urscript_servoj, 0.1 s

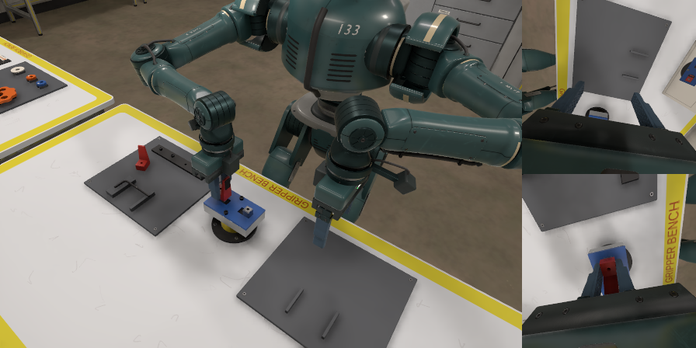R joints 75 22 -79 100 -103 97 166, 429 -43 894, 0 0 -100, -100 1 0, 24. L joints 96 53 -89 110 -85 95 -33, 429 225 982, 1 0 -100, 100 0 1, 85. Torso joints 366. Base. Camera 825 345 1459, -60 -42 -68, -59 80 3
servoj([1.3144, 0.3874, -1.3874, 1.7428, -1.7927, 1.6895, 2.9053]) # right
rq_move(199) # right
servoj([1.6802, 0.9317, -1.5455, 1.9265, -1.4759, 1.6514, -0.5681]) # left
rq_move(58) # left
set_torso([0.366])
set_base([0.000, 0.000, 0.0000])

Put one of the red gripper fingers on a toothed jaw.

servoj([1.3105, 0.3890, -1.3899, 1.7456, -1.7971, 1.6861, 2.9060]) # right
rq_move(254) # right
set_base([0.000, 0.000, -0.0001])
